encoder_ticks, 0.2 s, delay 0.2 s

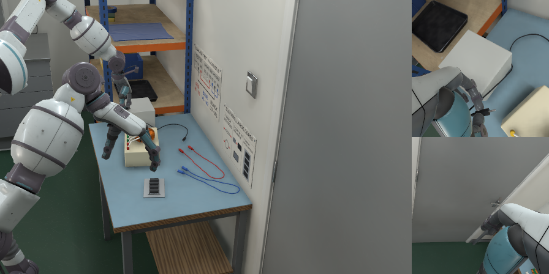R joints 79 32 -41 116 48 -114 53, 655 -111 1304, 0 0 -100, 100 0 0, 119, tips 21 -13 152, 30 130 154, 6 130 155. L joints 36 116 -78 97 109 -39 79, 226 826 963, 12 -50 -86, 16 -85 51, 0, tips 23 -45 133, 31 -69 135, 9 -56 79. Torso joints 553. Base. Camera 1094 -1122 1974, -19 86 -48, 97 24 4
2948,2413,1583,3363,2600,755,2650,119,21,-13,152,30,130,154,6,130,155,2460,3371,1155,3149,3289,1606,2946,0,23,-45,133,31,-69,135,9,-56,79,553,0,0,2048

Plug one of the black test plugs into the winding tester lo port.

2949,2412,1582,3362,2599,755,2650,119,21,-13,152,30,130,154,6,130,155,2326,3456,1126,3288,3098,1771,3415,0,27,-53,130,28,-62,132,9,-56,78,553,0,0,2048
